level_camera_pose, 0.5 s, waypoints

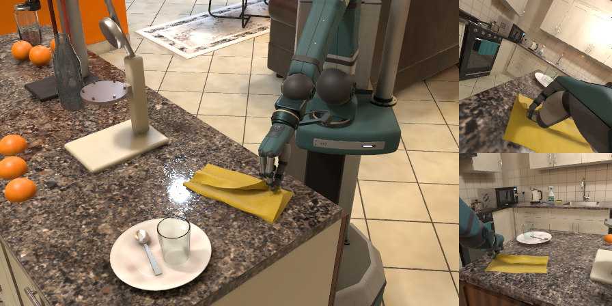R 102 717 941, 0 93 -38, -64 -29 -71, 0, tips 16 39 123, 17 54 123, 6 45 63. Camera 758, 0 56 83, 100 0 0
R525679485500593462436471429000t500500500i500500500m500500500

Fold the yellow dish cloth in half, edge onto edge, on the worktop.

R528680486491586449443454432001t501510497i502491497
